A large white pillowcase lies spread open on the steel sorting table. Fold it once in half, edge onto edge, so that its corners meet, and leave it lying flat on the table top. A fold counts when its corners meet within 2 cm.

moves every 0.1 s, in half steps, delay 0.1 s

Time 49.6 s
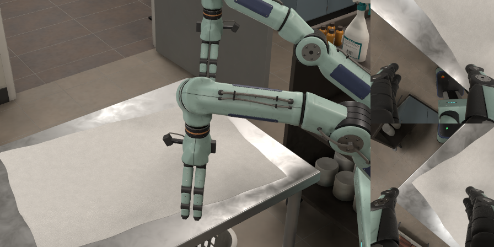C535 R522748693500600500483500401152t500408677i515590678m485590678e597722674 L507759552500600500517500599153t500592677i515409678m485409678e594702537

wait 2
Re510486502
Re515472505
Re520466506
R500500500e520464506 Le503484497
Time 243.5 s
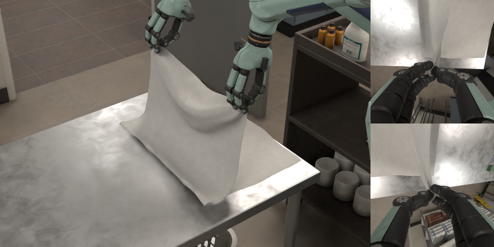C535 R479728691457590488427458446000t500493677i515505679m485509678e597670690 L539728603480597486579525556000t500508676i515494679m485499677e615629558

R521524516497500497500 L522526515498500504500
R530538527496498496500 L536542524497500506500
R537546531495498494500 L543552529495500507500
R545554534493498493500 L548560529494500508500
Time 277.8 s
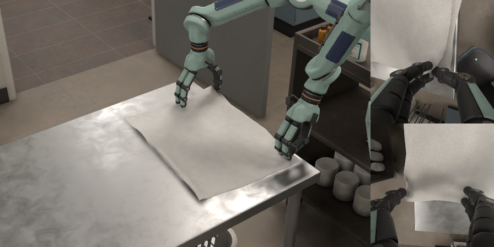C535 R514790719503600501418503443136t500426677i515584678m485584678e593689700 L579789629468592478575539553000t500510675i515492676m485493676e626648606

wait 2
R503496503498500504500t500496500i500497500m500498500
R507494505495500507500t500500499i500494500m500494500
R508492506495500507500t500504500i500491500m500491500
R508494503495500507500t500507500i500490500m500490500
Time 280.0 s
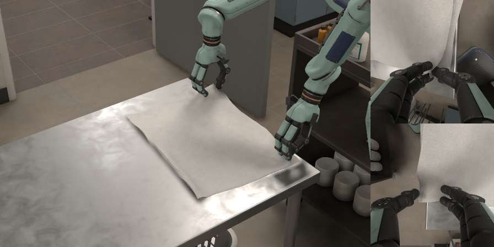C535 R523788725498600498418497443045t500461677i515528678m485529678e602680708 L579789629468592478575539553000t500510675i515492676m485493676e626649606

Rt500501500i500499500m500498500
Rt500509498i500491498m500491498
R500500500t500517494i500484495m500484495
Rt500520494i500483495m500483495
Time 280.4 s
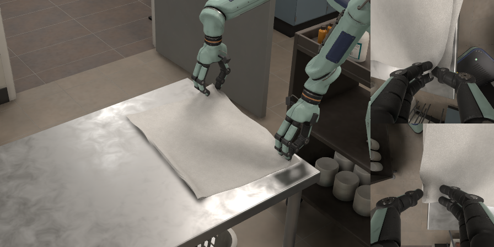C535 R524788725498600498418497443031t500470676i515523677m485523677e603679709 L579789629468592478575539553000t500510675i515492676m485493676e626649606

Rt500512496m500489497
Rt500502500i500496500m500496500
Rt500498502i500499502m500501502
Rt500496502i500500502m500502502
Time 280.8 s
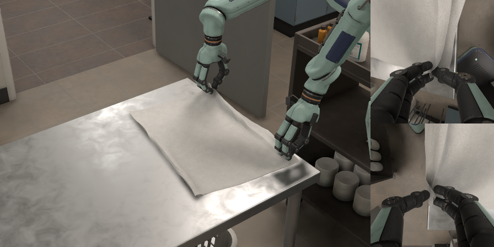C535 R524788726498600498418497443007t500483673i515512675m485511674e603679709 L579789629468592478575539553000t500510675i515492676m485493676e626649606

Rt500496502i500501501
Rt500497502i500501501m500502502
Rt500497501
Rt500498501i500501501
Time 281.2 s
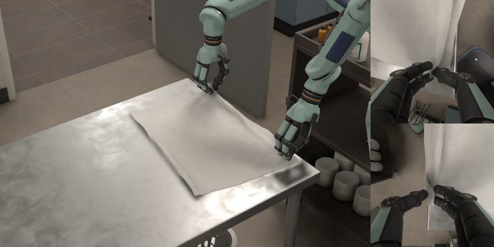C535 R524788726498600498418497443012t500479675i515513676m485513676e603679709 L579789629468592478575539553000t500510675i515492676m485493676e626649606

hold
Rm500501500
Ri500501500
hold
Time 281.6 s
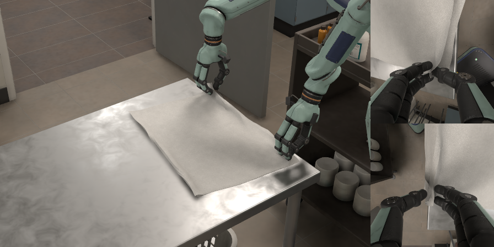C535 R524788726498600498418497443015t500477676i515514677m485515678e603679709 L579789629468592478575539553000t500510675i515492676m485493676e626649606

Rt500499500
hold
Rt500499501
hold
hold
Ri500500501
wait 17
Rt500516497i500508499m500509500
Rt500520493i500512501m500513502
Rt500520493i500513502m500514503
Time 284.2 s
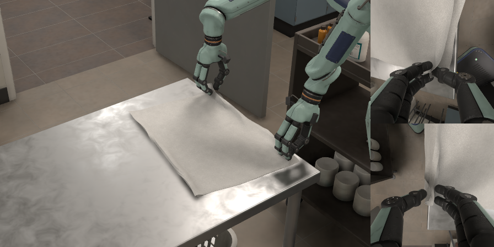C535 R524788726498600498418497443013t500483676i515518678m485519678e603679709 L579789629468592478575539553000t500510675i515492676m485493676e626649606

Rt500517493i500514502m500515502
Ri500514501m500513501
Ri500513500m500512500
Ri500513500m500512500
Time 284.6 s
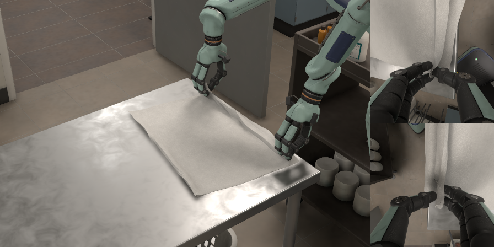C535 R524788725498600498418497443010t500503668i515535680m485536680e603679709 L579789629468592478575539553000t500510675i515492676m485493676e626649606

Ri500513499m500512499
Ri500513499m500512499
Ri500513499m500512499
Ri500511499m500511499
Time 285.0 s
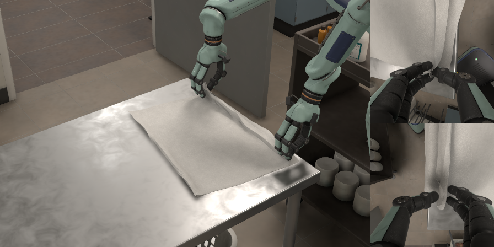C535 R524788726498600498418497443022t500504668i515548679m485548680e603679709 L579789629468592478575539553000t500510675i515492676m485493676e626649606

Ri500507499m500507499
hold
hold
R506504500
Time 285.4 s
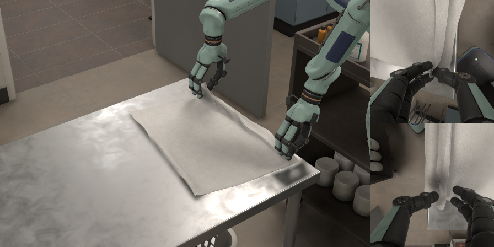C535 R524788726498600498418497443032t500504668i515558678m485558678e603679709 L579789629468592478575539553000t500510675i515492676m485493676e626649606

R510510502
R511514503500500503500
R511514503
R508512500
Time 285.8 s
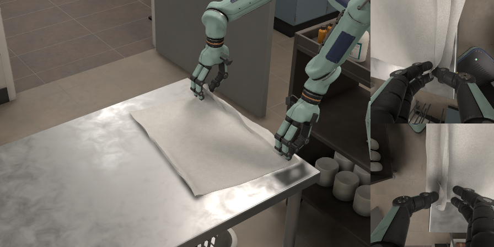C535 R526791726497600498418496443032t500504667i515558678m485558678e604679710 L579789629468592478575539553000t500510675i515492676m485493676e626649606

R503508500
R501508501
R501508501
hold
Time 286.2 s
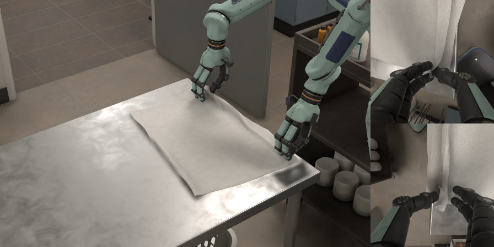C535 R526792726496600498418496442032t500504667i515559678m485559678e604679710 L579789629468592478575539553000t500510675i515492676m485493676e626648606

hold
hold
hold
Ri500511500m500511500
Ri500505501m500505501
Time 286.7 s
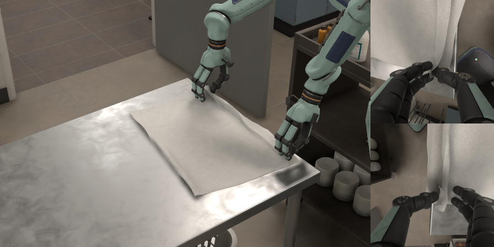C535 R526792726496600498418495443033t500504667i515559678m485559678e605679711 L579789629468592478575539553000t500510675i515492676m485493676e626649606

Ri500504501m500505501
Ri500503502m500503502
hold
Ri500504501m500504501
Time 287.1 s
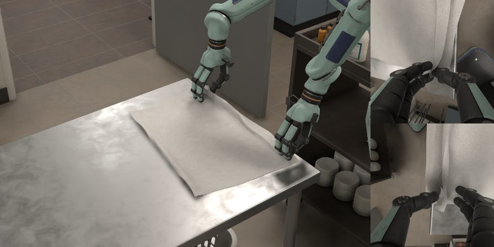C535 R526792726495600498418495443041t500504667i515567680m485568680e605679711 L579789629468592478575539553000t500510675i515492676m485493676e626649606

Ri500505501m500505501
Ri500506500m500506500
Ri500506500m500506500
Ri500506500m500506500
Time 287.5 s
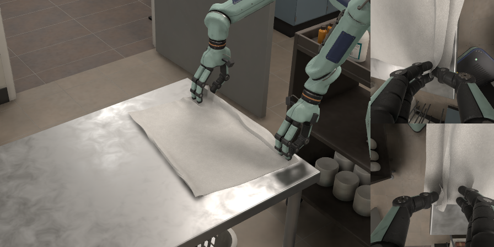C535 R526792726495600497418495443047t500504667i515573680m485573680e605679711 L579789629468592478575539553000t500510675i515492676m485493676e626649606

Ri500505500m500505500
Ri500505500m500505500
Ri500505500m500505500
Ri500505500m500505500
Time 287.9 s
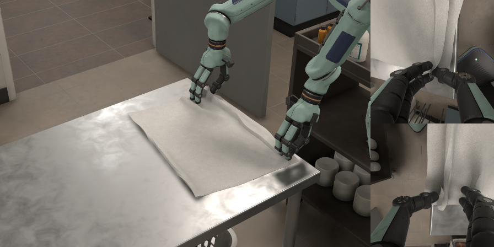C535 R526792726496600498418495443054t500504667i515580680m485581680e605679711 L579789629468592478575539553000t500510675i515492676m485493676e626649606

Ri500506499m500506499
Ri500506499m500506499
Ri500506499m500505499
hold
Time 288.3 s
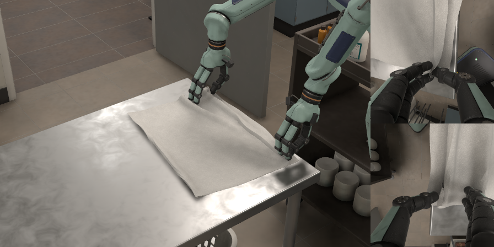C535 R526793726496600498418495443062t500504667i515587679m485589679e605679711 L579789629468592478575539553000t500510675i515492676m485493676e626649606

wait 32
R500504500
hold
R501506499
hold
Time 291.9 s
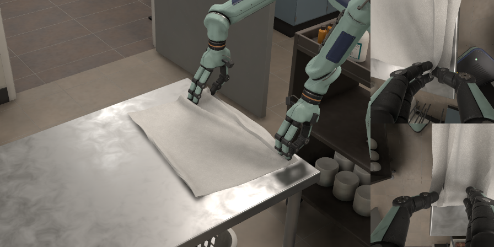C535 R526793726496600498418495443064t500504667i515591678m485591678e604680711 L579789629468592478575539553000t500510675i515492676m485493676e626649606

hold
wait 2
Rt500490506
Rt500479509
Rt500480508
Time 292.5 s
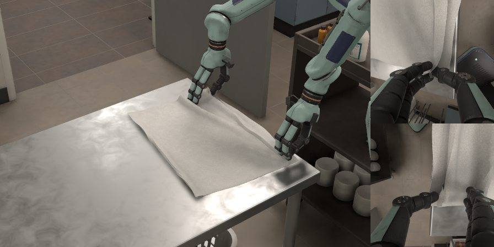C535 R526793726495600497418495443069t500500670i515591678m485591678e605679711 L579789629468592478575539553000t500510675i515492676m485493676e626649606

Rt500484506
hold
hold
hold
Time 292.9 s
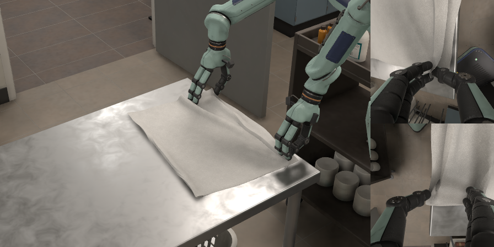C535 R526793726495600498418495442082t500486676i515591678m485589679e605679711 L579789629468592478575539553000t500510675i515492676m485493676e626649606

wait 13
R500496500503502494500
R499488499505502490500
R494484497506500489500
R494484497506500489500
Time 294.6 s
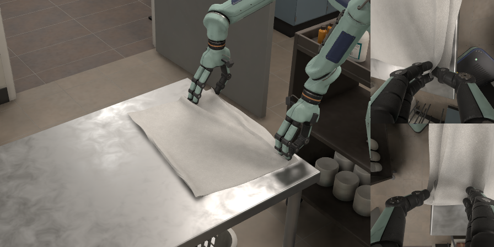C535 R526792726499600499418499443085t500483677i515591679m485590679e603680708 L579789629468592478575539553000t500510675i515492676m485493676e626649606

R497488497
hold
hold
R500500500
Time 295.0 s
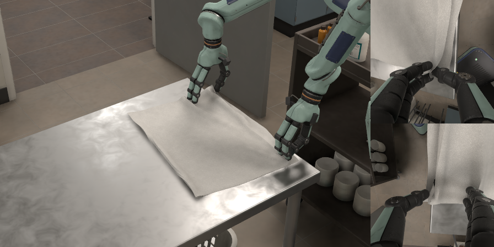C535 R526790726503600501418503443086t500482677i515591679m485590679e601680707 L579789629468592478575539553000t500510675i515492676m485493676e626649606

hold
hold
Rt500520492i500502498m500501499
Rt500523489i500492503m500491503
Rt500522489i500491503
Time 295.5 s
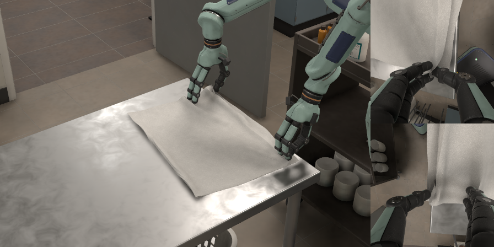C535 R526790726503600501418503443076t500492673i515591678m485590678e601680707 L579789629468592478575539553000t500510675i515492676m485493676e626649606

Ri500489503m500490503
Rm500493501
Ri500495501
Rt500501499i500494500m500495500
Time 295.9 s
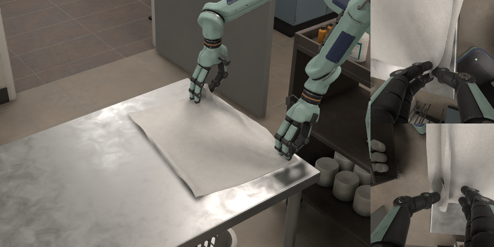C535 R526790726503600501418503443049t500507665i515579681m485578682e601680707 L579789629468592478575539553000t500510675i515492676m485493676e626649606

Ri500494500m500494500
Ri500494500m500494500
Ri500494500m500494500
Ri500493500m500494500
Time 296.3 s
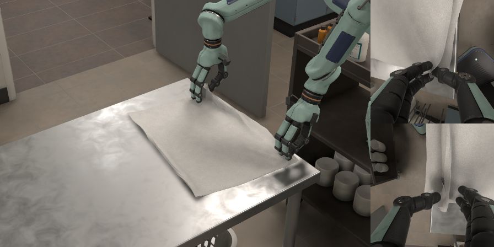C535 R526790726503600501418503443042t500508664i515572682m485571682e601680707 L579789629468592478575539553000t500510675i515492676m485493676e626649606

Ri500493500m500494500
Ri500494500m500494500
Ri500494499m500494499
Ri500494499m500495499
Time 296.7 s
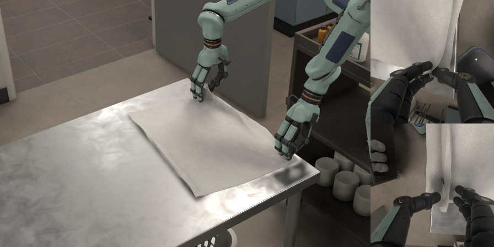C535 R526790726503600501418503443033t500508664i515563681m485563681e601680707 L579789629468592478575539553000t500510675i515492676m485493676e626649606

Ri500495499m500495499
Ri500494499m500494499
Ri500494499m500494499
Ri500495498m500494498
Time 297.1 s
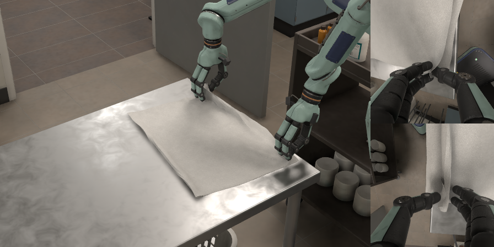C535 R526790726503600501418503443027t500508664i515557680m485557680e601680707 L579789629468592478575539553000t500510675i515492676m485493676e626649606

Ri500495498m500495498
Rm500496499
hold
R500498500i500499500m500499500
R500494500
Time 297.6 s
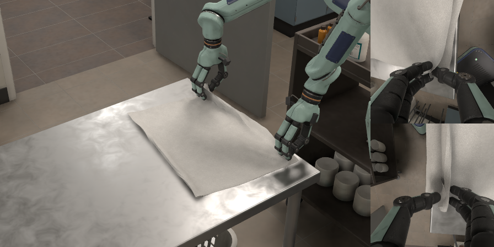C535 R526790726503600501418503443021t500508664i515551678m485551678e601680707 L579789629468592478575539553000t500510675i515492676m485493676e626649606

R500488500
R500482500
R501480501
R506482503
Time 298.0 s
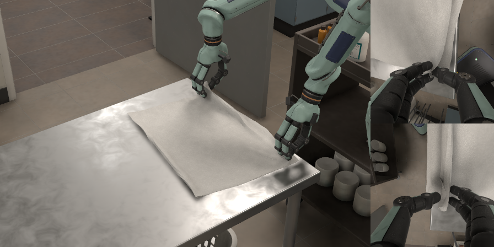C535 R526786726503600501418503443020t500508664i515550678m485551678e602678706 L579789629468592478575539553000t500510675i515492676m485493676e626649606

R511488506500498500500
R514494509
R515498510
R515502510
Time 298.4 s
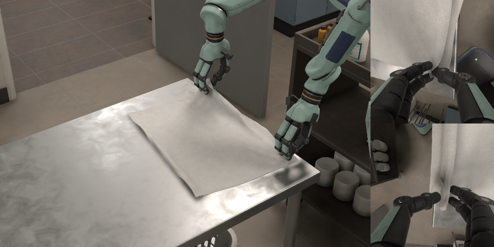C535 R528785727502600501418503442020t500508664i515550678m485551678e603676707 L579789629468592478575539553000t500510675i515492676m485493676e626649606

R514504509
R512506508
R511506509
R510506507
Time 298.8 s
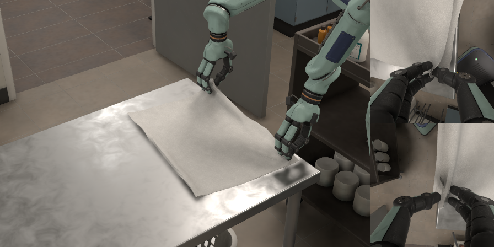C535 R531786729502600501418503442020t500508664i515550678m485551678e605675709 L579789629468592478575539553000t500510675i515492676m485493676e626649606

R508504506
R504502502
hold
hold
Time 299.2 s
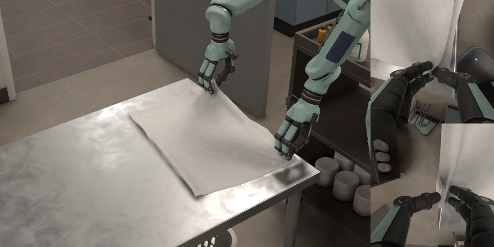C535 R532787730503600501418503442020t500508664i515550678m485551678e606675709 L579789629468592478575539553000t500510675i515492676m485493676e626649606

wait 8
R500504500
R501510499
R501516499501502501500
R500518497
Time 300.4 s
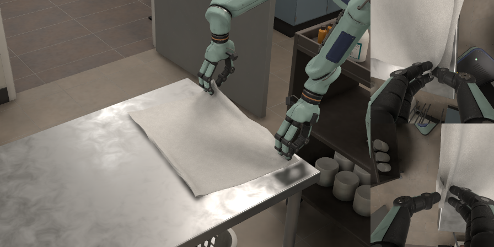C535 R532788730502600501418503442020t500508664i515550678m485551678e606676710 L579789629468592478575539553000t500510675i515492676m485493676e626649606

R500516497
R500512497
R500512500
R500512500
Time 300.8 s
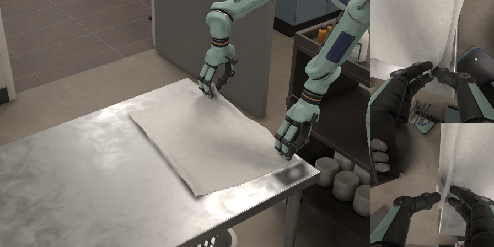C535 R532791730502600502418503443020t500508664i515550678m485550678e605677710 L579789629468592478575539553000t500510675i515492676m485493676e626648606

R501514501
R501514501
R501514501
hold
